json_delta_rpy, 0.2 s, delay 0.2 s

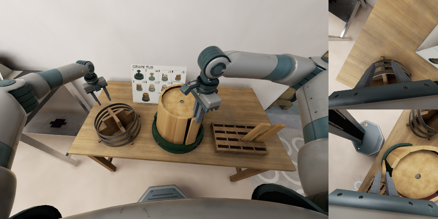R 423 -172 336, -6 -2 -100, 97 23 -6, 14. L 742 365 144, -4 -3 -100, 55 -84 0, 60. Base. Head -5 52. Camera 132 -6 785, 62 -5 -79, -8 -100 0

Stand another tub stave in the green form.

{"right": {"position": {"x": 8.7, "y": 2.1, "z": -5.7}, "rotation": {"roll": 0.1, "pitch": 0.5, "yaw": 0.0}, "grip": 0.00}}
